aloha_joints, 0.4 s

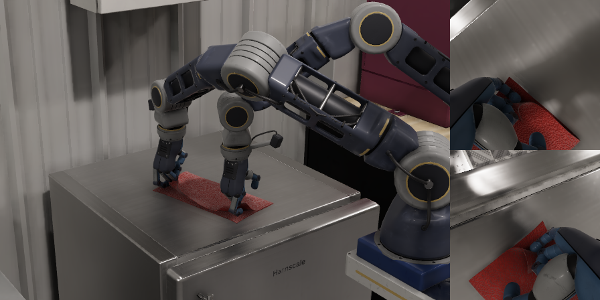R joints -41 49 12 81 -15 53 -48, 575 244 26, 18 -62 -76, -21 73 -65, 31, tips 13 13 91, 12 77 91, 5 36 63, -8 34 55. L joints 44 58 43 77 141 -56 -70, 782 301 27, 23 -61 -76, 16 -74 65, 30, tips 13 -13 91, 12 -75 91, 6 -36 62, -9 -33 56. Torso joints 512. Camera -580 1171 745, 74 -55 -38, -59 -80 1
[0.761, 1.011, 0.747, 1.345, 2.457, -0.973, -1.217, 0.37, 0.013, -0.013, 0.091, 0.012, -0.075, 0.091, 0.006, -0.036, 0.062, -0.009, -0.033, 0.056, -0.711, 0.853, 0.216, 1.419, -0.262, 0.932, -0.832, 0.39, 0.013, 0.013, 0.091, 0.012, 0.077, 0.091, 0.005, 0.036, 0.063, -0.008, 0.034, 0.055, 0.512]

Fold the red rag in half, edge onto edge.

[0.724, 0.951, 0.714, 1.337, 2.422, -1.035, -1.177, 0.33, 0.013, -0.013, 0.090, 0.013, -0.067, 0.092, 0.006, -0.037, 0.062, -0.009, -0.034, 0.055, -0.656, 0.801, 0.271, 1.442, -0.209, 0.911, -0.875, 0.33, 0.014, 0.013, 0.090, 0.013, 0.066, 0.091, 0.005, 0.036, 0.062, -0.008, 0.034, 0.055, 0.513]
